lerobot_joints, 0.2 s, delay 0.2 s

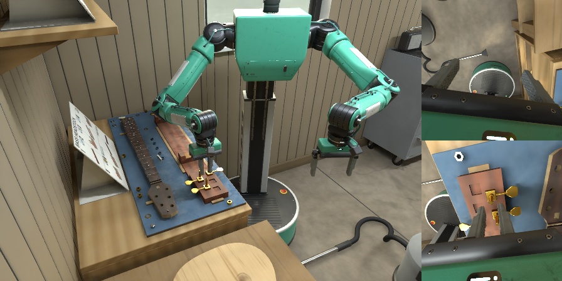R joints 37 36 -35 96 49 -106 9, 594 -293 128, 1 0 -100, 41 -91 0, 22. L joints 68 21 -66 73 66 -98 45, 702 131 197, 0 0 -100, 0 -100 0, 110. Torso joints 790. Base. Camera 1524 -257 833, -85 -1 -52, 0 100 -2
{"right_j1.pos": 36.6, "right_j2.pos": 36.3, "right_j3.pos": -35.2, "right_j4.pos": 96.5, "right_j5.pos": 49.4, "right_j6.pos": -105.9, "right_j7.pos": 9.5, "right_grip.pos": 20, "left_j1.pos": 68.1, "left_j2.pos": 21.4, "left_j3.pos": -66.2, "left_j4.pos": 72.5, "left_j5.pos": 65.7, "left_j6.pos": -97.7, "left_j7.pos": 45.2, "left_grip.pos": 100, "t1.pos": 790.5, "forward.pos": 0.0, "left.pos": 0.0, "turn_left.pos": 0.0}

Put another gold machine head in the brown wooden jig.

{"right_j1.pos": 30.7, "right_j2.pos": 48.7, "right_j3.pos": -34.3, "right_j4.pos": 104.7, "right_j5.pos": 56.5, "right_j6.pos": -100.9, "right_j7.pos": 6.5, "right_grip.pos": 20, "left_j1.pos": 68.1, "left_j2.pos": 21.5, "left_j3.pos": -66.2, "left_j4.pos": 72.6, "left_j5.pos": 65.7, "left_j6.pos": -97.7, "left_j7.pos": 45.2, "left_grip.pos": 100, "t1.pos": 790.8, "forward.pos": 0.0, "left.pos": 0.0, "turn_left.pos": 0.0}
